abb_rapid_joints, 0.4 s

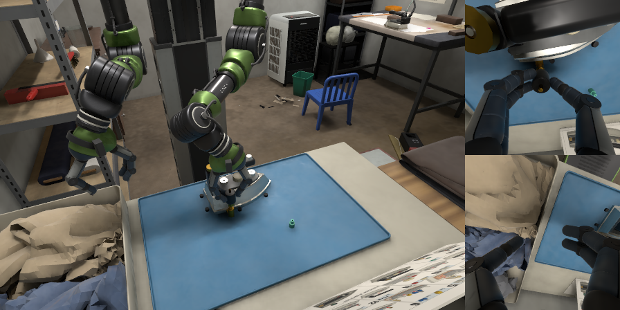R joints 7 -10 117 -35 -85 -122, 417 -328 996, 1 -1 -100, -37 93 -1, 58, tips 0 -38 136, 12 37 137, -12 37 137. L joints -45 18 65 -37 -103 -61, 452 -48 889, 3 2 -100, 24 97 3, 20, tips 0 19 144, 12 -18 146, -12 -20 147. Torso joints 793. Base. Camera 975 -220 1419, -76 26 -59, 36 93 -4
T_ROB_R: MoveAbsJ [7.3,-10.3,116.6,-34.6,-84.5,-122.4], vmax, fine, tool0;
T_ROB_R: g_MoveTo 57.6;
T_ROB_R: Set_thumb [0.0,-37.8,136.0];
T_ROB_R: Set_index [11.5,36.9,136.8];
T_ROB_R: Set_middle [-11.5,36.8,137.2];
T_ROB_L: MoveAbsJ [-44.6,17.9,65.0,-36.6,-103.2,-60.8], vmax, fine, tool0;
T_ROB_L: g_MoveTo 20.4;
T_ROB_L: Set_thumb [0.0,18.7,144.5];
T_ROB_L: Set_index [11.5,-18.0,146.0];
T_ROB_L: Set_middle [-11.5,-19.7,146.7];
Set_torso [793.4];
Set_base [0.0,0.0,0.0];

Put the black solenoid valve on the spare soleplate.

T_ROB_R: g_MoveTo 57.8;
T_ROB_R: Set_thumb [0.0,-37.9,135.6];
T_ROB_R: Set_index [11.5,36.6,136.8];
T_ROB_R: Set_middle [-11.5,37.2,137.0];
T_ROB_L: MoveAbsJ [-44.7,18.1,64.0,-36.5,-102.6,-60.2], vmax, fine, tool0;
T_ROB_L: g_MoveTo 3.4;
T_ROB_L: Set_thumb [0.0,10.6,141.7];
T_ROB_L: Set_index [11.5,-10.8,143.8];
T_ROB_L: Set_middle [-11.5,-10.3,143.8];
